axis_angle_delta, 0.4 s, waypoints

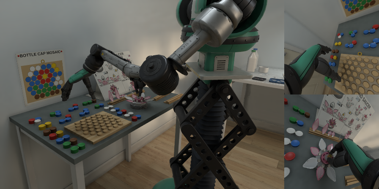R 297 -290 82, 1 0 -100, 49 -87 1, 2, tips 16 35 124, 16 59 126, 7 45 63, -10 42 56, -22 42 51. L 549 14 166, 0 0 -100, -100 0 0, 96, tips 15 12 123, 21 -106 124, 4 -106 125, -13 -107 122, -28 -104 102. Base. Camera 279 882 476, 0 -95 -32, -100 0 1

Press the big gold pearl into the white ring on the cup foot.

right position: 0.0 0.0 -1.0; rotation: 0.63 -0.76 -0.15 0.1; gripper: 0.1; thumb: 0.2 1.0 -0.3; index: 0.1 -1.0 -0.3; middle: 0.0 0.0 0.0; ring: 0.0 -0.1 0.1; little: 0.1 -0.1 0.1
left position: 0.0 0.0 0.0; rotation: 0.14 -0.87 0.47 0.1
base: 0.0 0.0 0.0
